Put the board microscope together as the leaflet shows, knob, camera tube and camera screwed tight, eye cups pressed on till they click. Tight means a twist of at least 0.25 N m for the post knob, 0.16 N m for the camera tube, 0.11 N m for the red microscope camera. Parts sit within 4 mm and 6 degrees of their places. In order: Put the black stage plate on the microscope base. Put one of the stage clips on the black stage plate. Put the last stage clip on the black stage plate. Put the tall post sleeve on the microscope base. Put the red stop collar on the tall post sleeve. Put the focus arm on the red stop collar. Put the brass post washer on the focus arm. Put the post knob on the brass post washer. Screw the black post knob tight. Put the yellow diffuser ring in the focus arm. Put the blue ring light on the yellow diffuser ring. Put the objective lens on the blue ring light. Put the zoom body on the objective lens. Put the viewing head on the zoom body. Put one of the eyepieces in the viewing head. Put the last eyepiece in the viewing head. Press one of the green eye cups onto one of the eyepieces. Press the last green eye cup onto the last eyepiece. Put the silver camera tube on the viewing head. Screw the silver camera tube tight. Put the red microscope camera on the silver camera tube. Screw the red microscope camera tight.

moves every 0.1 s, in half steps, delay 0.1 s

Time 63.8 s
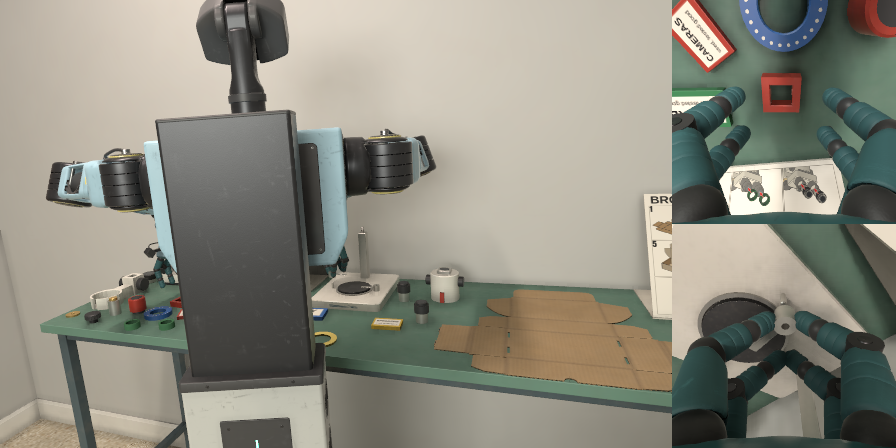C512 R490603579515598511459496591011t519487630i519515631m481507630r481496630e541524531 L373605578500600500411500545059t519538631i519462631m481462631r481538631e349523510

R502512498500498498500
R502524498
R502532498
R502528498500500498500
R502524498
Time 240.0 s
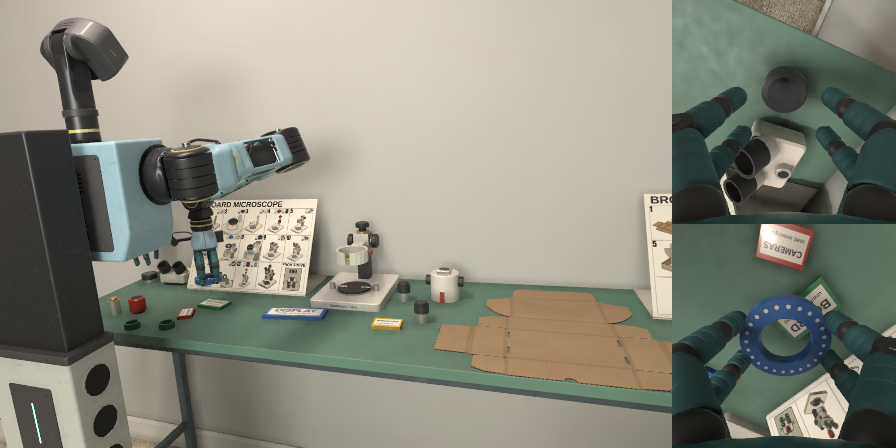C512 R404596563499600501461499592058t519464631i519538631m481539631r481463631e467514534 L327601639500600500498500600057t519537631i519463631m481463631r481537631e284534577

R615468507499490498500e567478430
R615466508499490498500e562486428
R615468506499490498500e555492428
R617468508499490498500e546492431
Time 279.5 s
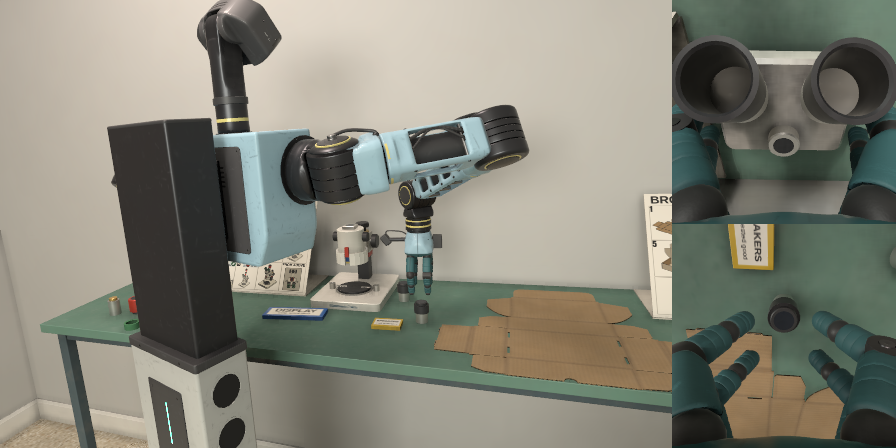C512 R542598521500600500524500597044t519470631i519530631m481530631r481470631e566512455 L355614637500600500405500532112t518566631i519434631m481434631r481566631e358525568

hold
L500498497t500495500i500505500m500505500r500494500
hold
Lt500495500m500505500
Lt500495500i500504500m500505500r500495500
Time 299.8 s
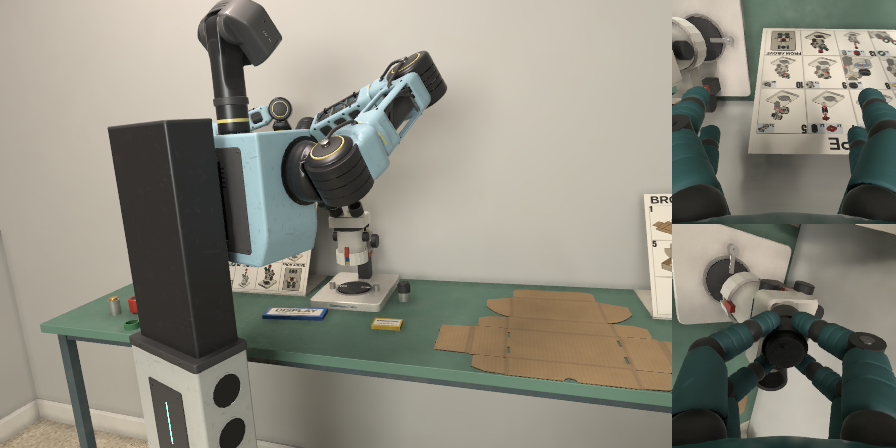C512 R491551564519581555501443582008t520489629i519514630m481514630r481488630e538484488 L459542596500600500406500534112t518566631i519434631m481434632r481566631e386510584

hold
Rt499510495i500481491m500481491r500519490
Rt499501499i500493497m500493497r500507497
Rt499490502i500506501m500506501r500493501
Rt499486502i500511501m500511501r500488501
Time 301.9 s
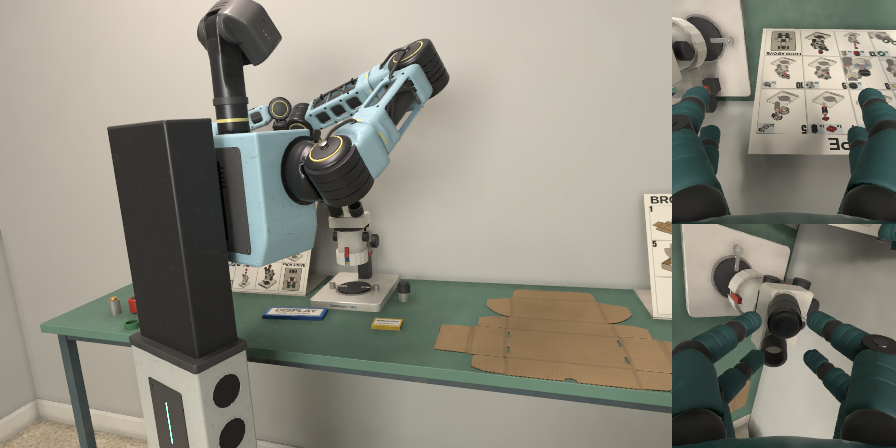C512 R489542557519581556501443582034t519475631i519525631m481525631r481475631e538479483 L458542595500600500406500533112t518566631i519434631m481434632r481566631e386510584

hold
hold
R501480482497500500500
R505470465496498498500t500499500
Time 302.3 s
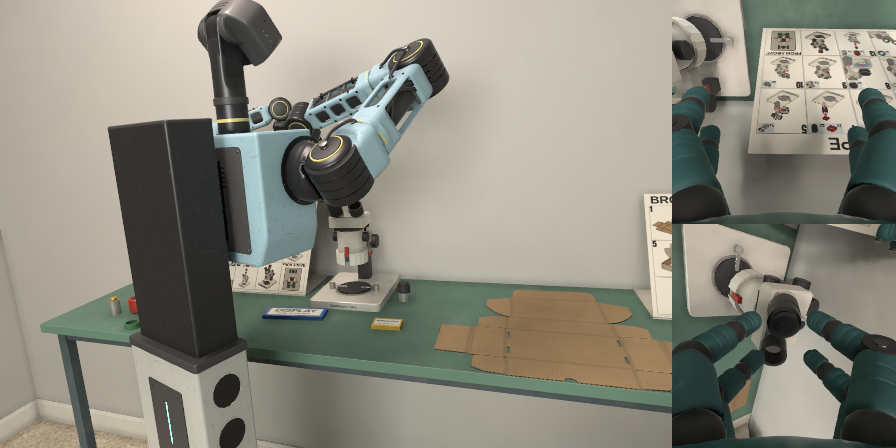C512 R489542557519581556501443582034t519475631i519525631m481525631r481475631e538479483 L459542596500600500406500534112t518566631i519434631m481434632r481566631e386510584

R520488445490496500500
R538522433486494501500i500501500m500501500r500499500
R554554423480492501500
R561570420477490500500t500499500m500502500e558532448
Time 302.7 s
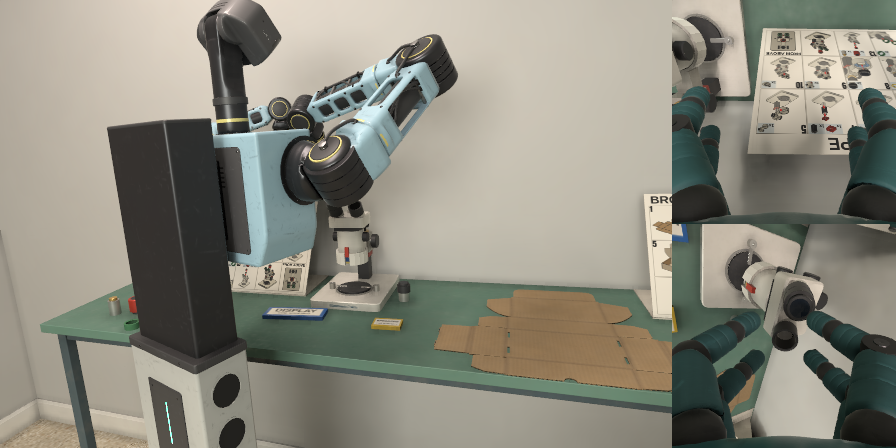C512 R491541549518583552499447585035t519474631i519525631m481525631r481475631e543479477 L458542595500600500406500534112t518566631i519434631m481434632r481566631e386510584

R563578418476488502500r500499500e557538444
R564582420476488502500t500499500i500501500r500498500e553542442
R566588432473488501500t500499500
R571592451471488503500t500499500i500502500m500501500
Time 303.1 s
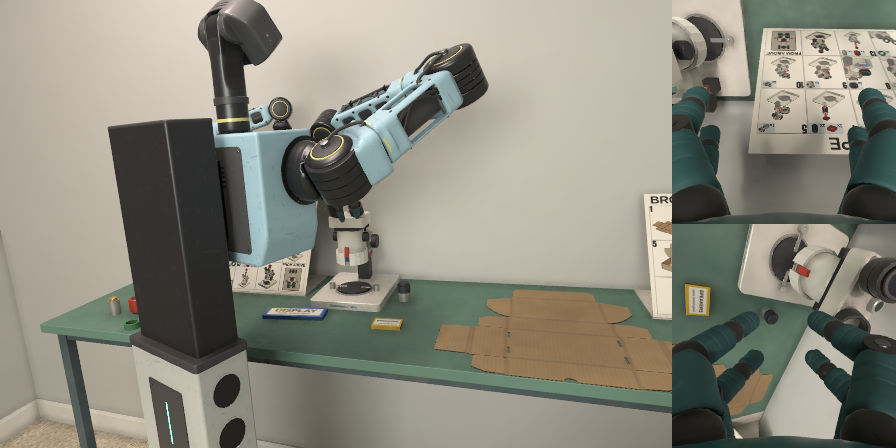C512 R503554536514590542494459591037t519473631i519526631m481527631r481474631e553485467 L459542596500600500406500534112t518566631i519434631m481434632r481566631e386510584

R573594482470486504500t500499500
R574596512470486504500t500499500i500502500m500502500r500499500
R571592543473486504500t500499500
R566586565475486504500t500498500r500498500e497546557
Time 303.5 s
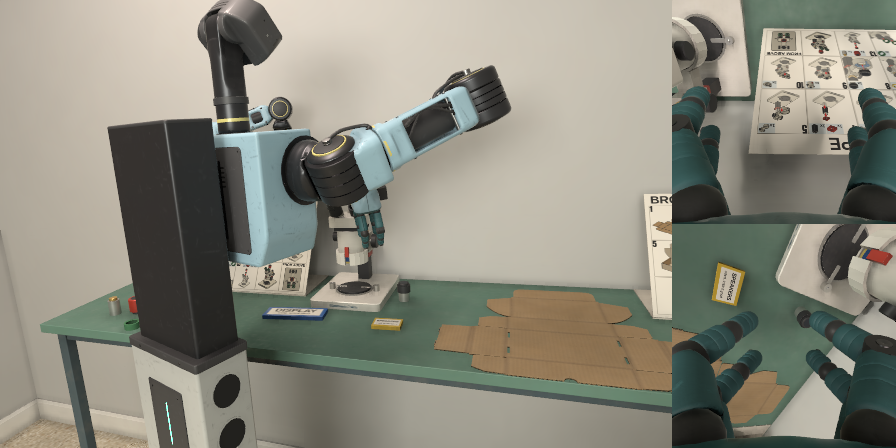C512 R515571531509596526486475596040t519472631i519528631m481528631r481472631e560496463 L459542595500600500406500533112t518566631i519434631m481434632r481566631e386510584

R560580580478486505500t500499500i500501500e487544570
R558574587480488504500t500499500i500501500m500501500
R554572590481488505500t500499500
R554568585484488505500
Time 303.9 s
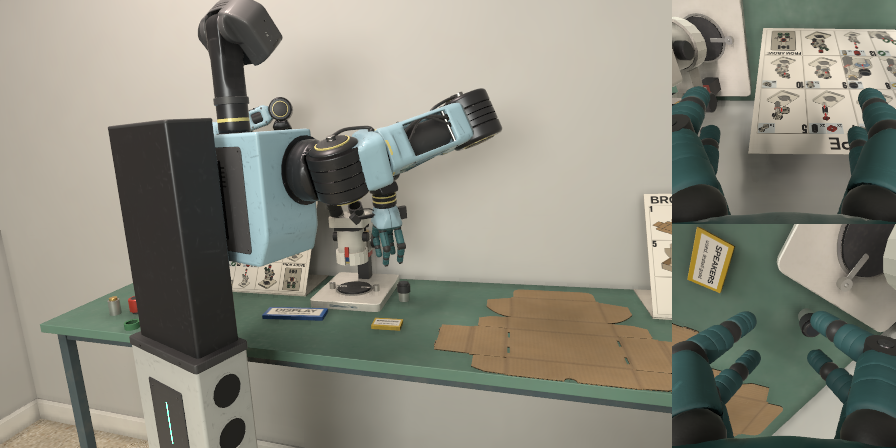C512 R527586543504599511479490597042t519471631i519529631m481529631r481471631e559504474 L459542596500600500406500534112t518566631i519434631m481434632r481566631e386510584

R542558571488490504500
R531542552491492502500
R517524530496496501500
hold
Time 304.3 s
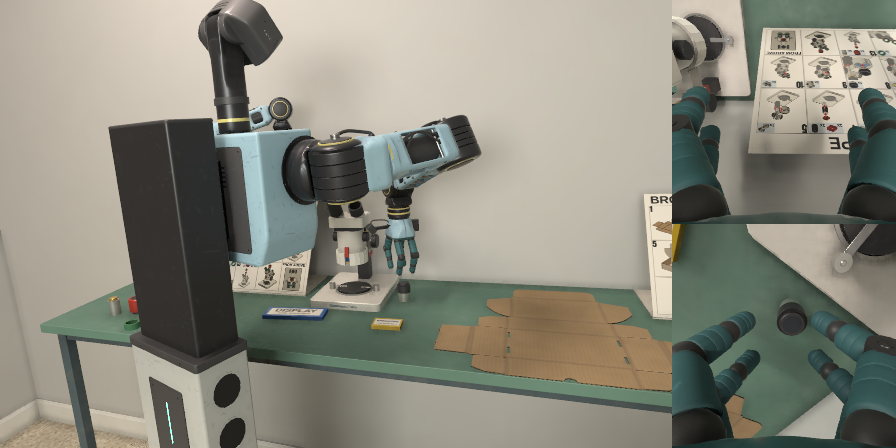C512 R535597556500600500472500596043t519470631i519529631m481529631r481471631e553515486 L459542596500600500406500534112t518566631i519434631m481434632r481566631e386510584

hold
hold
hold
hold
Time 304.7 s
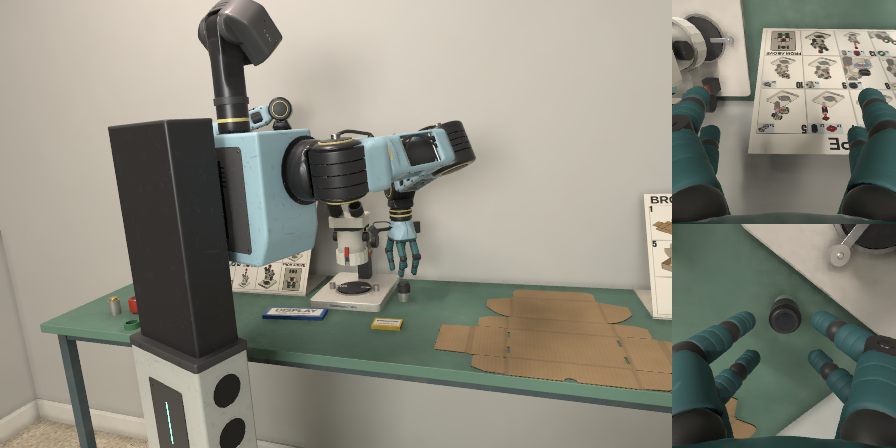C512 R536599558500600500472500596043t519470631i519529631m481529631r481471631e552517488 L459542595500600500406500533112t518566631i519434631m481434632r481566631e386510584

hold
hold
R500498500
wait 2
R500498497
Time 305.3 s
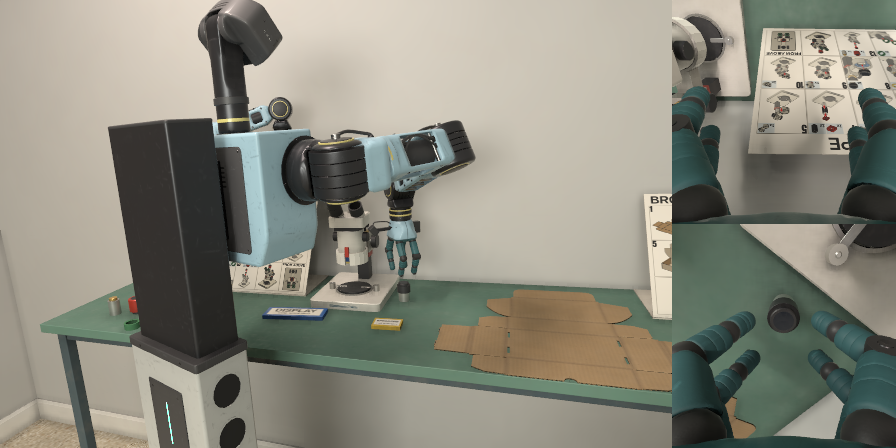C512 R536598559500600500472500596043t519470631i519529631m481529631r481471631e552517488 L459542595500600500406500534112t518566631i519434631m481434632r481566631e386510584

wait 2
R499518496
R501536494e493516511
R501554494
R502558496
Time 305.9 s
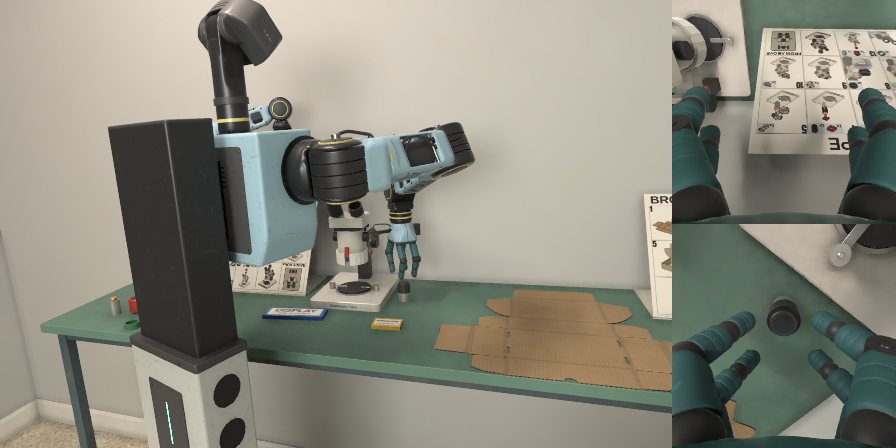C512 R536601559500600500472500596043t519470631i519529631m481529631r481471631e551518489 L459542595500600500406500534112t518566631i519434631m481434632r481566631e386510584

R500552497
R499540496
R499522496
R499510496
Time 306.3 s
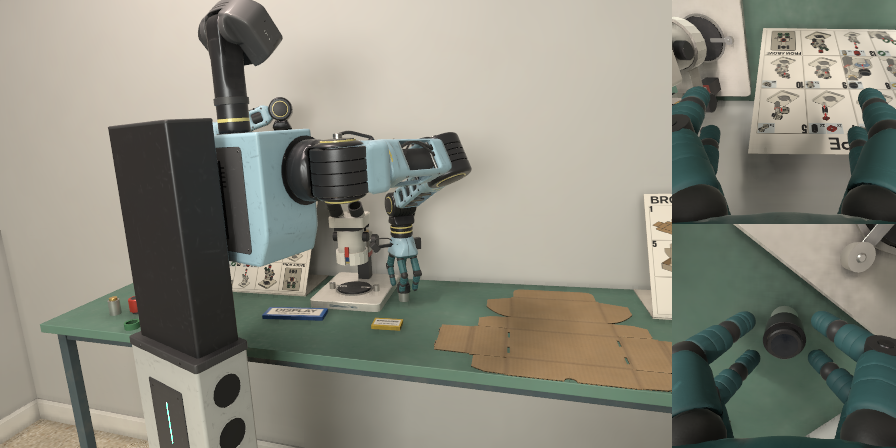C512 R536611558500600500472500596043t519470631i519529631m481529631r481471631e550523490 L459542596500600500406500534112t518566631i519434631m481434632r481566631e386510584

hold
hold
Rt500505500i500495500m500496500r500505500
hold
Rm500496500r500505500
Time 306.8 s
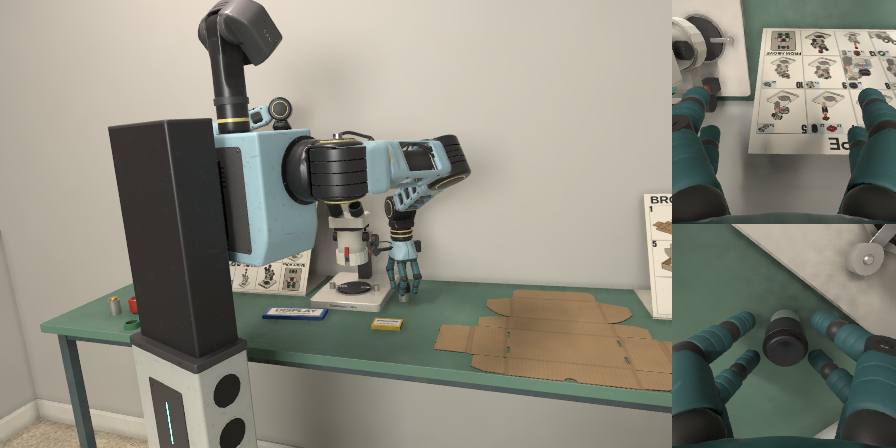C512 R536612558500600500472500596042t519471631i519529631m481529631r481471631e550524490 L459542596500600500406500533112t518566631i519434631m481434632r481566631e386510584

Rt500505500i500495500m500496500r500505500
Rt500505500i500496500m500496500r500505500
Ri500496500m500496500r500505500
Rt500505500i500496500m500496500r500505500
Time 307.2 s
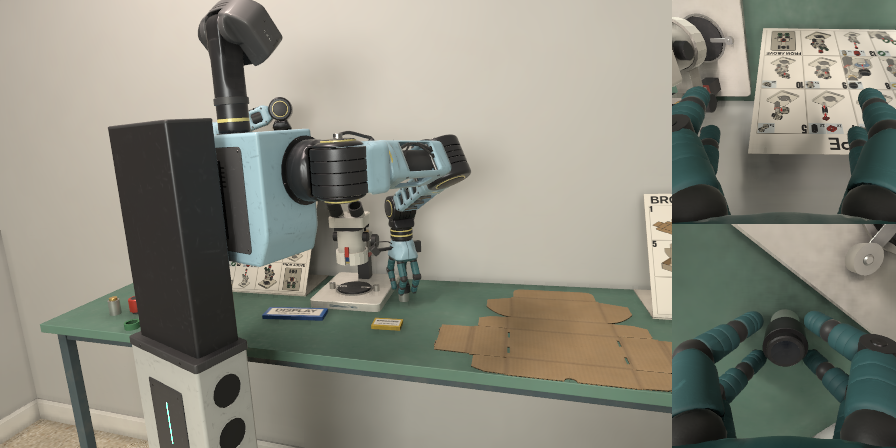C512 R536612558500600500472500596029t519477631i519523631m481524631r481477631e550524490 L459542596500600500406500534112t518566631i519434631m481434632r481566631e386510584

Rt500505500i500496500m500496500r500505500
Ri500496500m500496500r500505500
Rt500505500i500496500m500496500r500505500
Rt500505500i500496500m500496500r500505500
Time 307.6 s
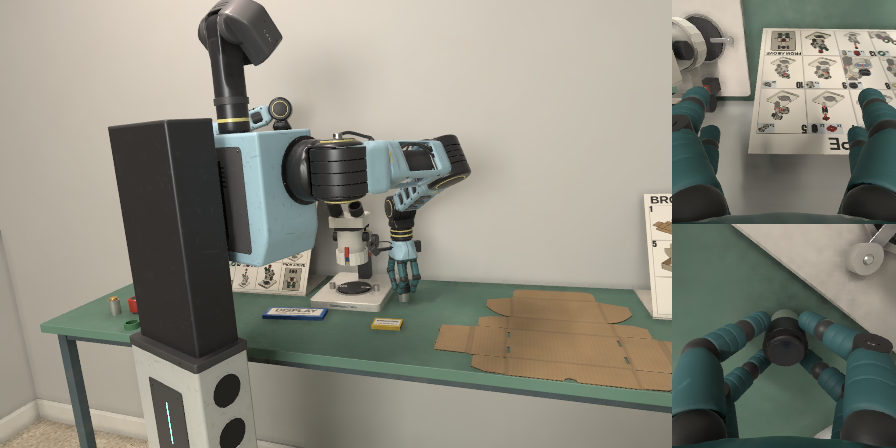C512 R536612558500600500472500596020t519483631i519519631m481520631r481483631e550524490 L459542596500600500406500534112t518566631i519434631m481434632r481566631e386510584

Ri500501500m500496500r500502500
Rt500501500i500499500m500499500
Rt500506497i500489496m500490496r500511495
Rt500512494i500478490m500481491r500520490
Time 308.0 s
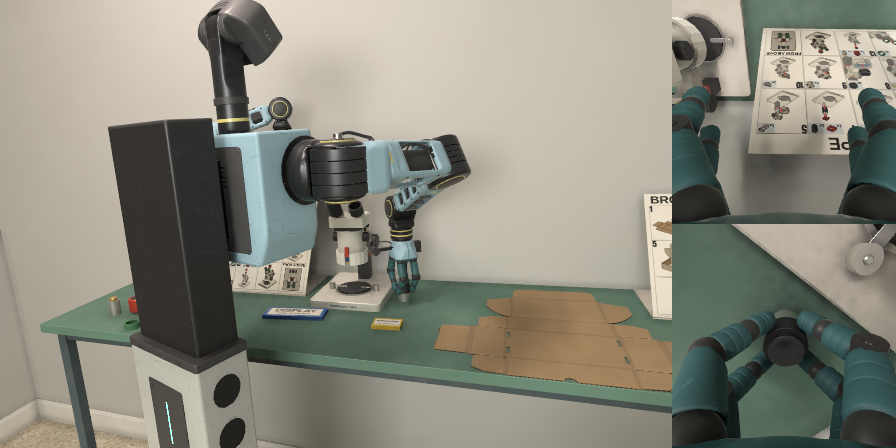C512 R536612558500600500472500596016t519486631i519518631m481518631r481485631e550523490 L459542595500600500406500534112t518566631i519434631m481434632r481566631e386510584

Rt500516492i500474487m500475488r500525487
hold
R500498497t499513494i500477489
R500496497
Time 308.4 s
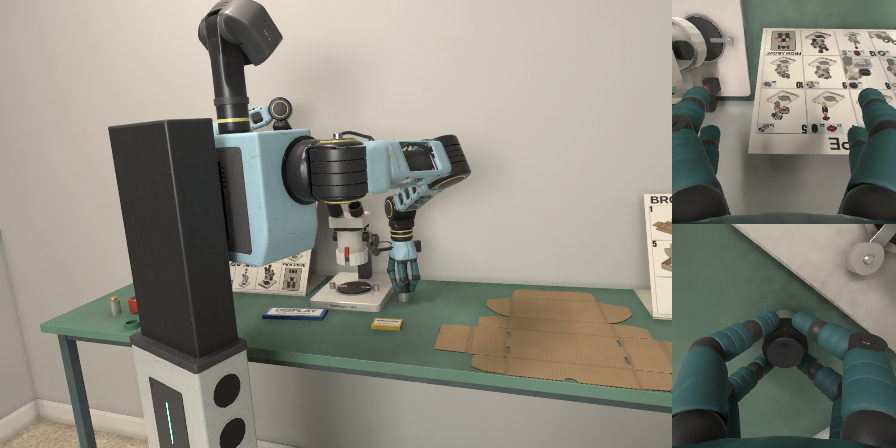C512 R536612558500600500472500596008t520490629i519514630m481515630r481487630e550524490 L459542596500600500406500534112t518566631i519434631m481434632r481566631e386510584

R500486497
R500474497
R500460497
R500452497
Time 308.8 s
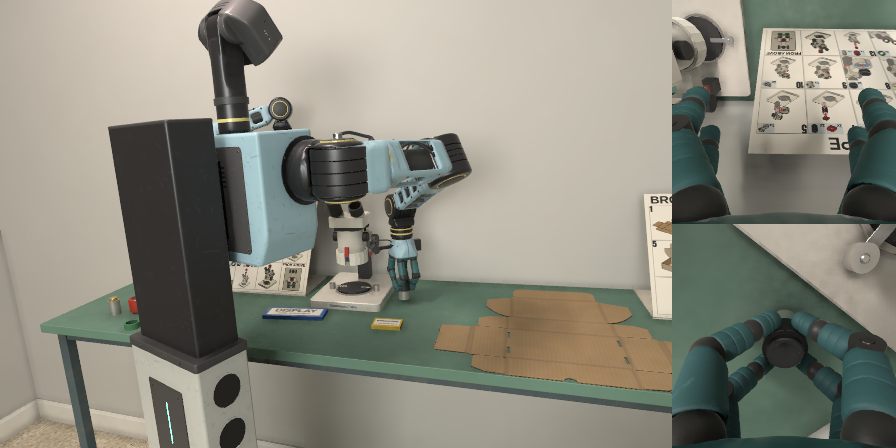C512 R536610558500600500472500596007t520490629i519514630m481515630r481487630e550523490 L459542596500600500406500534112t518566631i519434631m481434632r481566631e386510584

R499450498
R499458498e500476500
R500472497
hold
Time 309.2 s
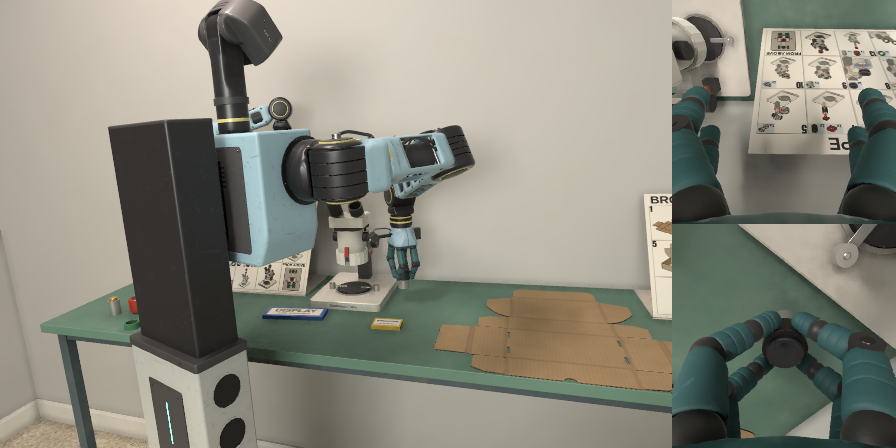C512 R536602558500600500472500596007t520490629i519514630m481515630r481487630e552518488 L459542595500600500406500534112t518566631i519434631m481434632r481566631e386510584

hold
hold
R494482477504504499500
R486464454510506497500
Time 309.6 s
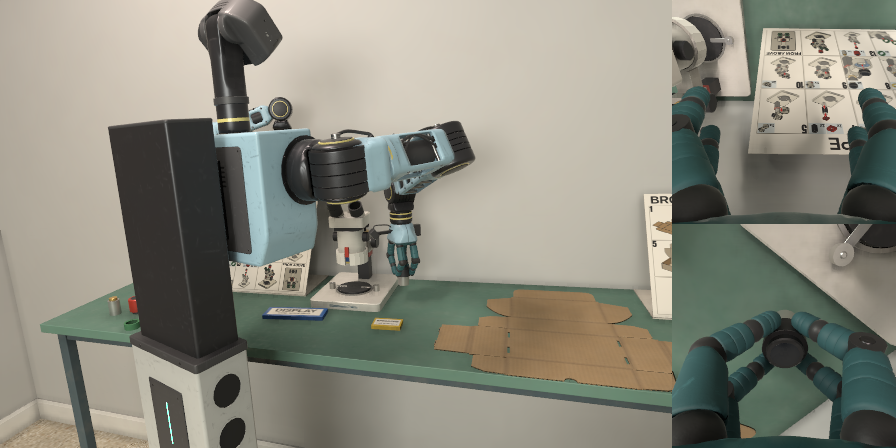C512 R536601558500600500472500596007t520490629i519514630m481515630r481487630e552517488 L459542596500600500406500534112t518566631i519434631m481434632r481566631e386510584

R480444431516508495500
R476430414518510493500
R473424406519512495500e535440407
R472422405519514495500
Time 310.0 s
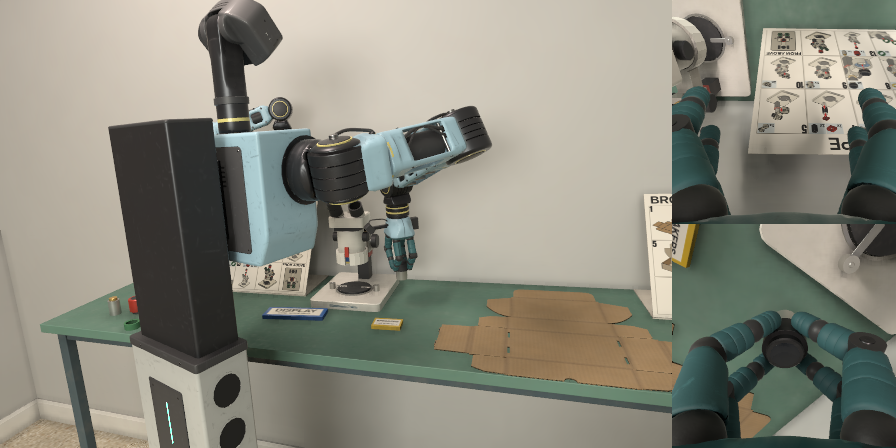C512 R533592549503600509476492597007t520490629i519514630m481515630r481487630e558509477 L459542596500600500406500534112t518566631i519434631m481434632r481566631e386510584

R470422409519514495500
R468418416520514496500
R460410432522514495500
R453402451525514496500e495462443
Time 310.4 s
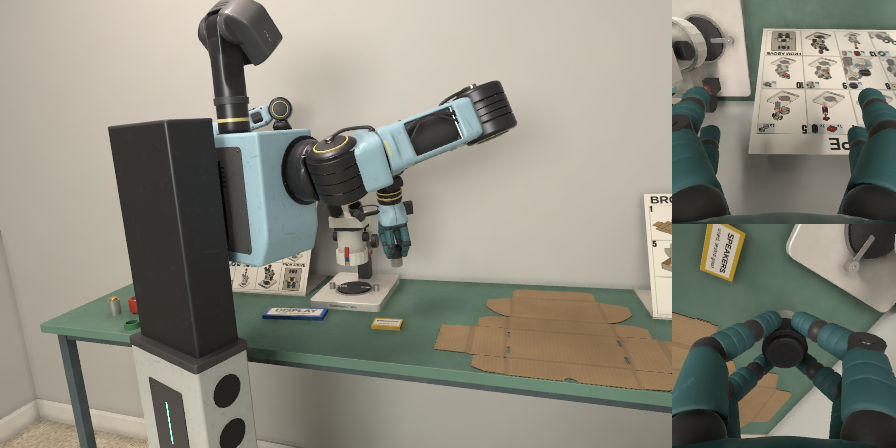C512 R528578533508597521484480597007t520491629i519513630m481515630r481487630e562500460 L459542595500600500406500533112t518566631i519434631m481434632r481566631e386510584

R445400483526514494500e486452476
R442402511526514497500e477448506
R439408539524514498500
R440412556523514497500
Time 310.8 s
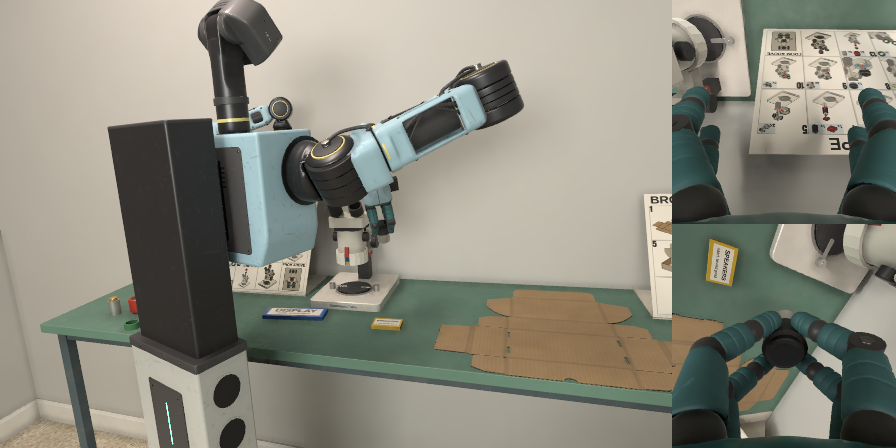C512 R519561529514592536491465593006t520491629i519513629m481515630r481487630e561492453 L459542595500600500406500534112t518566631i519434631m481434632r481566631e386510584

R442418565523512497500
R442422568524510498500
R444430568523508500500e454460555
R450444566521508501500
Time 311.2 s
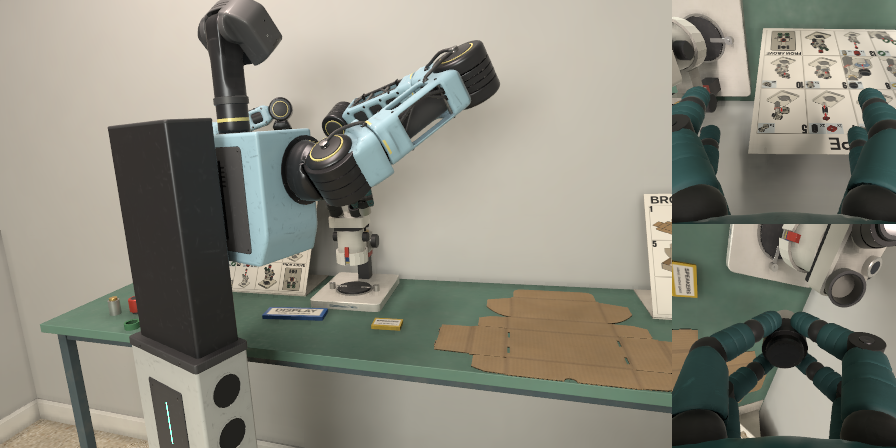C512 R509546540519586547498453588006t520491629i519513629m481515630r481487630e554484463 L459542596500600500406500534112t518566631i519434631m481434632r481566631e386510584

R467478555516506500500
R486510540
R499522521506500501500
R503514507
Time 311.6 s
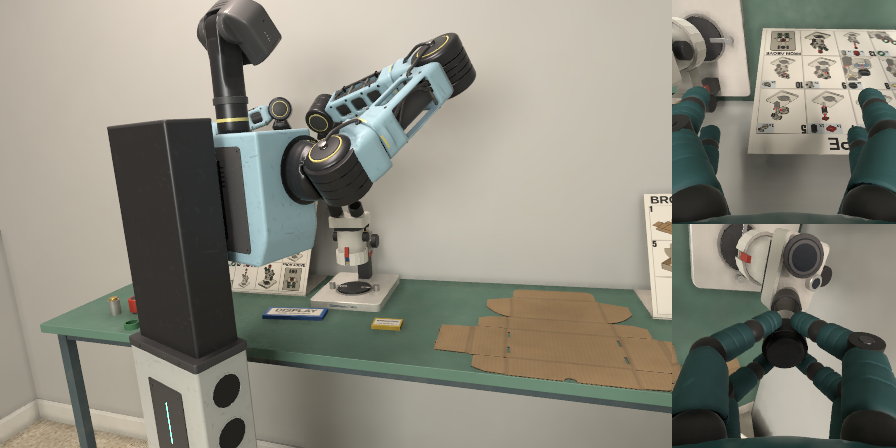C512 R502540551521582554501445583006t520491629i519513629m481515630r481487630e547480472 L458542596500600500406500534112t518566631i519434631m481434632r481566631e386510584

hold
hold
hold
hold
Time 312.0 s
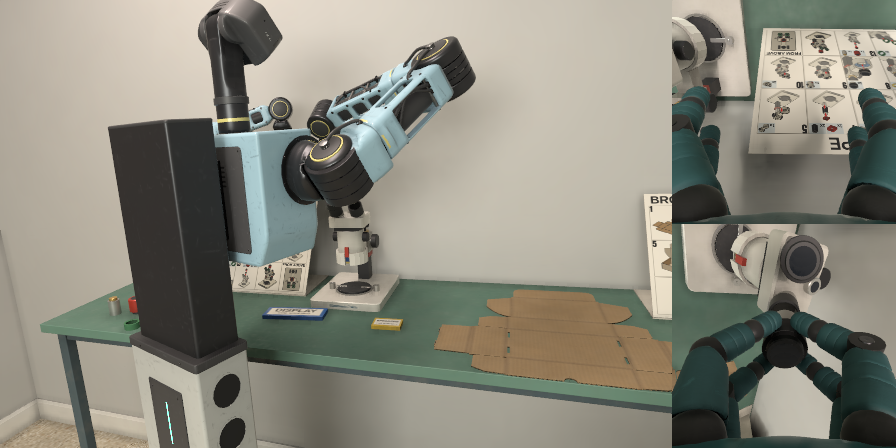C512 R503542552521581555501443582006t520491629i519513629m481515630r481487630e548481473 L459542595500600500406500534112t518566631i519434631m481434632r481566631e386510584

hold
R502500496
hold
hold
